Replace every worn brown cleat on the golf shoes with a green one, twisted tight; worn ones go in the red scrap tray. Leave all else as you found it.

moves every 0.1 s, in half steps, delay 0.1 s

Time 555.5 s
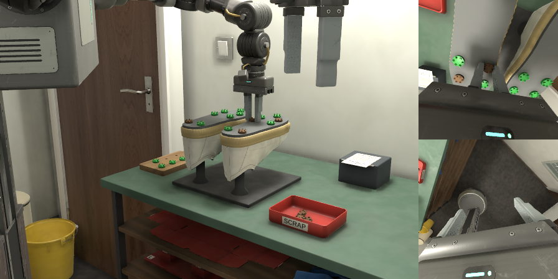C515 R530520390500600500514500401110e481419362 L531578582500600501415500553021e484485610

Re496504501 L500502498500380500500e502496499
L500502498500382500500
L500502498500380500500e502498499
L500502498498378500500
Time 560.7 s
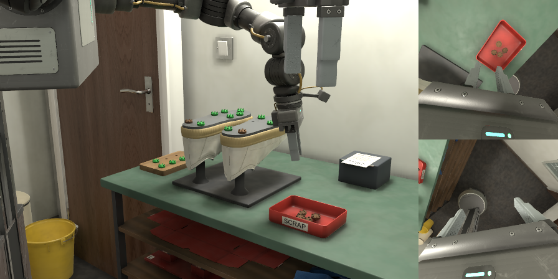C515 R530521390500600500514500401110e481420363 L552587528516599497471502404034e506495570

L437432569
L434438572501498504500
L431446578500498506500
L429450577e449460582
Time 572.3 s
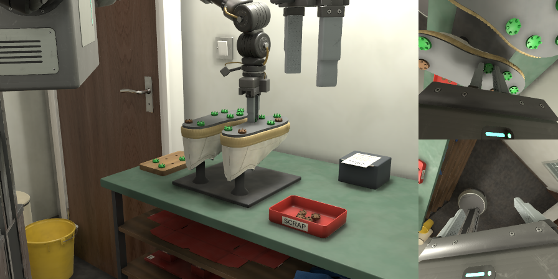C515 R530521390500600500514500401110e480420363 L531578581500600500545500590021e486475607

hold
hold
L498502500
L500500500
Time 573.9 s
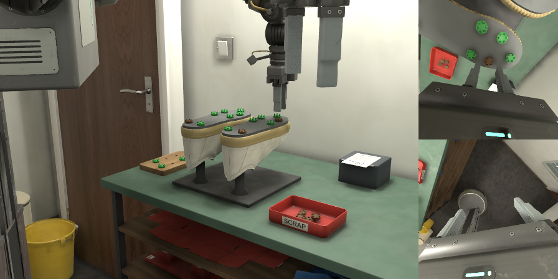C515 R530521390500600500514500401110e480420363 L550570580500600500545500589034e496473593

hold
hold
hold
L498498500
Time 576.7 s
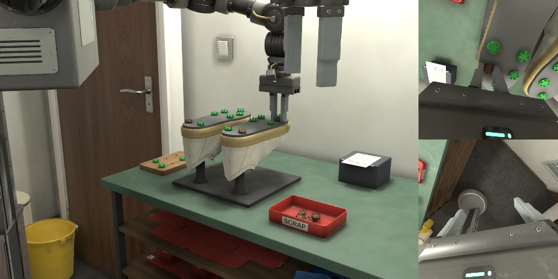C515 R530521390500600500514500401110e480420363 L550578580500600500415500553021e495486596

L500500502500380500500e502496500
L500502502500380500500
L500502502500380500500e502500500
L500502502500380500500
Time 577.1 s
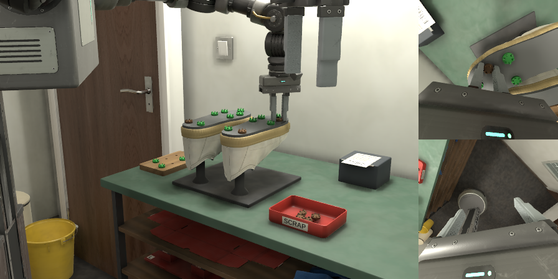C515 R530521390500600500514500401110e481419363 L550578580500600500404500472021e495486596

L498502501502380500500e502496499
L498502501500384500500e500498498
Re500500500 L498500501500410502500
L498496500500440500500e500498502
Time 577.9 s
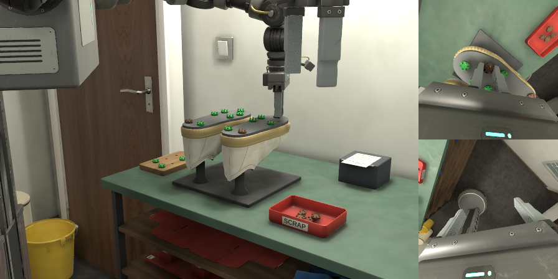C515 R530521390500600500514500401110e481420363 L550573580502600500472500404021e494483597

L498472419499498496500
L500496401500498494500
L500520395498498493500
L499532397497498495500
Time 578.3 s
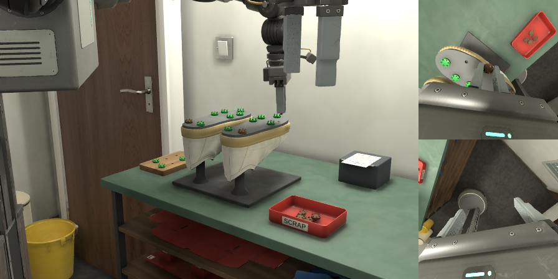C515 R530520390500600500514500401110e480420363 L549569563506600499473501404021e496479594

L500542401497498495500e531526452
L500548403498498493500
L499554407498496493500
L498562409498496493500
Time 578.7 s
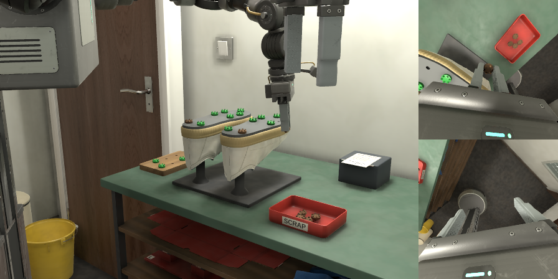C515 R530521390500600500514500401110e481419363 L549577543510600498475500403021e501484585

L498570417498498493500
L499576423498498493500
L500582436500498494500
L500588444498498493500
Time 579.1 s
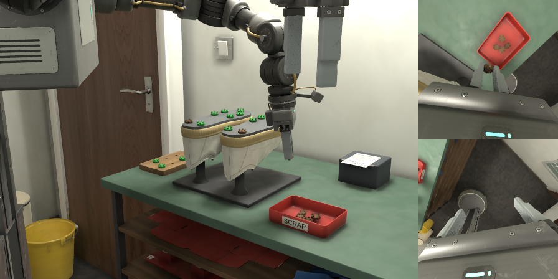C515 R530521390500600500514500401110e481420363 L549592527514599497477500403021e505496574

L498588458498498493500
L499582471498498493500
L500562485500498494500
L500540494499498496500
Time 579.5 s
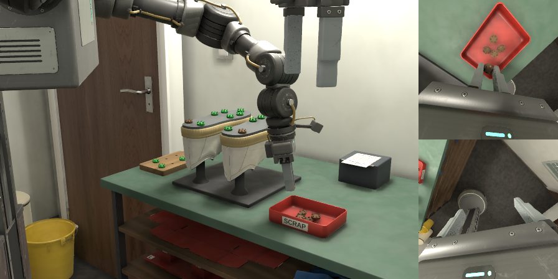C515 R530521390500600500514500401110e481420363 L549609519517598496479500402021e505509565

hold
L500506500
hold
hold
hold
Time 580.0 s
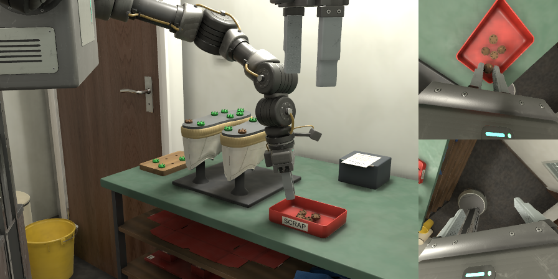C515 R530521390500600500514500401110e481420363 L549612519519598496479500402021e504513564

L500516500
L500534500
L498542500
L500538500500500500515
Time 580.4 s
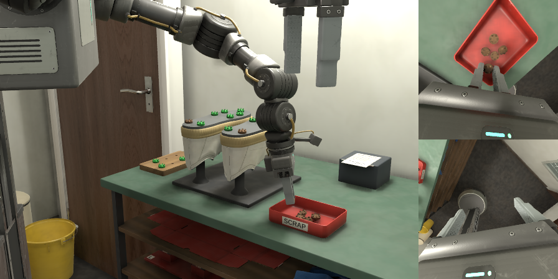C515 R530521390500600500514500401110e481420363 L549616518519598496479500402021e504515562

L500522502500500500509
hold
L500500500
L500496500500500500503
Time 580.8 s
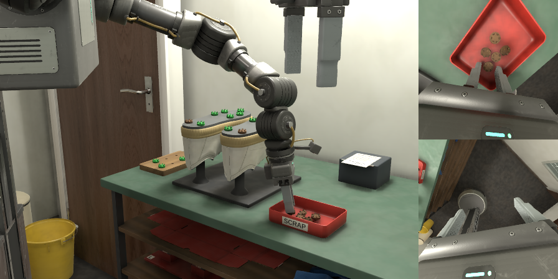C515 R530521390500600500514500401110e481420363 L549620519519598496479500402030e503518561

L500480500
L500458500e512466511
L497430505501498502500
L493406511501498504500
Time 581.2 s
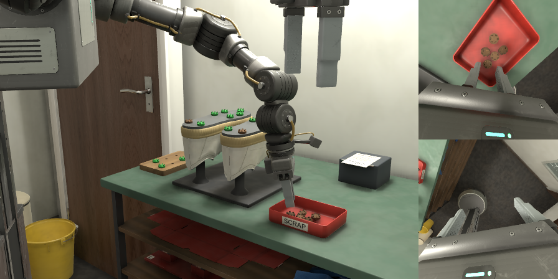C515 R530521390500600500514500401110e481420363 L549615519518598496479500402034e504516562

L487394519
L483392529501500504500
L476396539e496428557
L470400546501500504500e492428558
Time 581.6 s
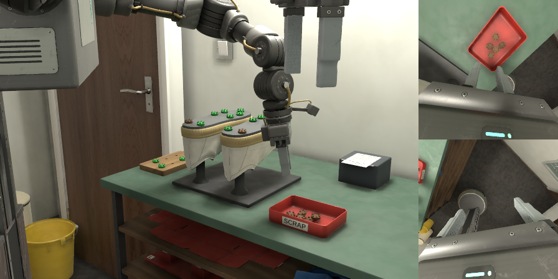C515 R530521390500600500514500401110e481420363 L546594523516599497480500402034e505503571

L461408556501498504500e481436569
L457416564501498504500e474444572
L453426573501500504500e466444576
L450434578501500504500e460432577
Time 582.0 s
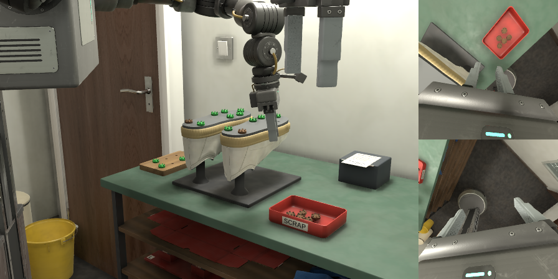C515 R530521390500600500514500401110e481419363 L539576534515599497481500402034e502490584

L444444583500498506500e451436580
L441452586e442450582
L438462592e434458582
L439468594501500504500e432456576
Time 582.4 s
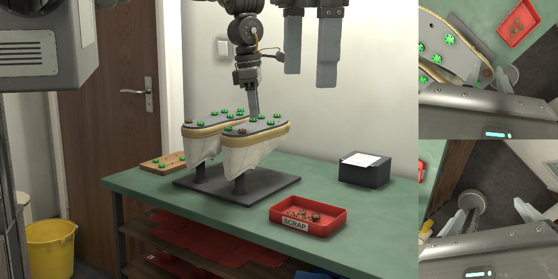C515 R530521390500600500514500401110e480420363 L528566550513599498481500402034e492479599

L437478596e426472572
L437484594501500504500e420486573
L437492596501498504500e414498571
L437498596501498504500e409504568
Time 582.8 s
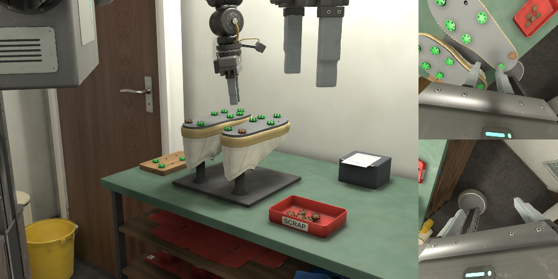C515 R530521390500600500514500401110e481420362 L516561569510599498482500402034e477472615

L437506596501500504500e409510560
L437512594501500504500e408514553
L438518592e405518548
L440524592501498504500
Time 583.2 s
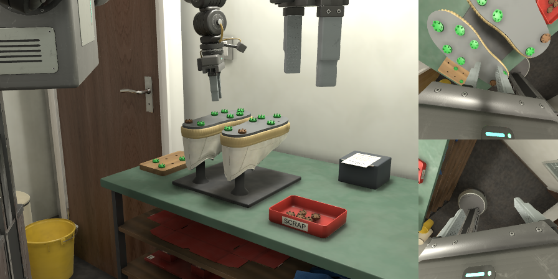C515 R530520390500600500514500401110e481420362 L503563588508600498482500402034e459474627

L440532590
L440540590501498504500
L441548586
L446554583501500502500
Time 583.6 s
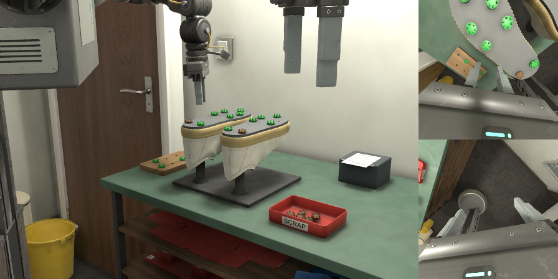C515 R530521390500600500514500401110e481420362 L491570606505600498483499401034e440479635

L450564578501500502500
L453570573501498504500
L457580565
L463588557501500502500
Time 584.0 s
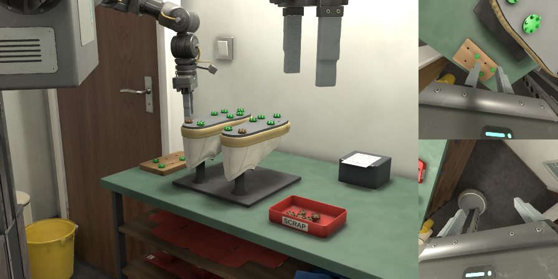C515 R530520390500600500514500401110e481420362 L481583622503600498484499401034e428485637

L470596546501500502500
L477600535
L486598521501498502500
L493590511
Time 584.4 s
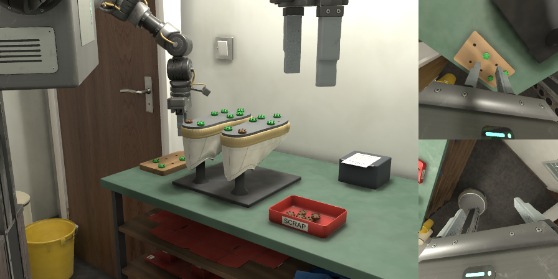C515 R530520390500600500514500401110e481420362 L475603631501600499484499401034e429490637

L500568502
L498544500502500500500
L500520498
hold
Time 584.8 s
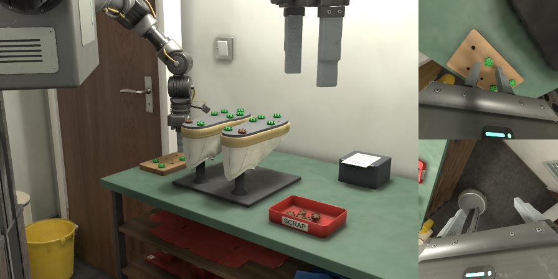C515 R530521390500600500514500401110e481420362 L475615631499600500484500401034e436497635

hold
hold
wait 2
L500514500
L500528498
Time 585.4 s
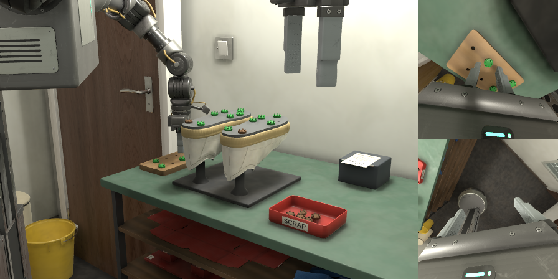C515 R530521390500600500514500401110e481420363 L475615631500600500484500401034e436497635

L500536498
L500532500
L500522500
L500510500
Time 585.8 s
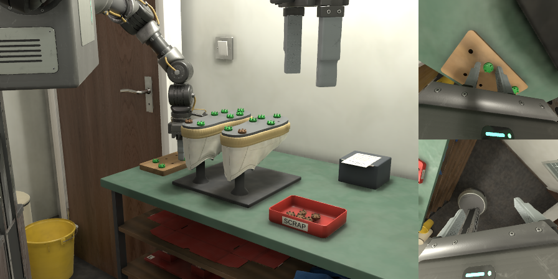C515 R530521390500600500514500401110e481420363 L475622631499600500484500401034e439501634

L500502500
hold
L500500500500500500466
L500500500
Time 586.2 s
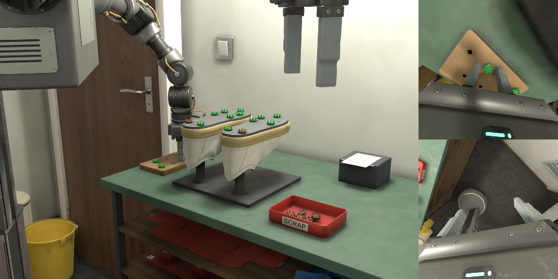C515 R530521390500600500514500401110e481420363 L475623631500600500484500401034e440502633

hold
hold
L500496500
L500480500
L502456499
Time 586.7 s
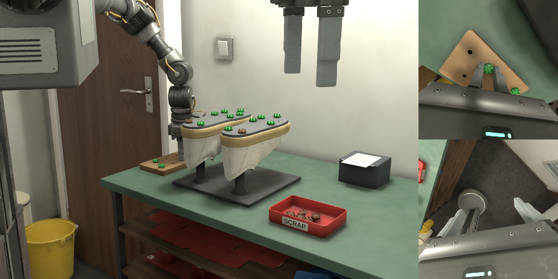C515 R530521390500600500514500401110e481420363 L475623631500600500484500401021e440502633

L505424497
L510402492
L520388486
L528386480
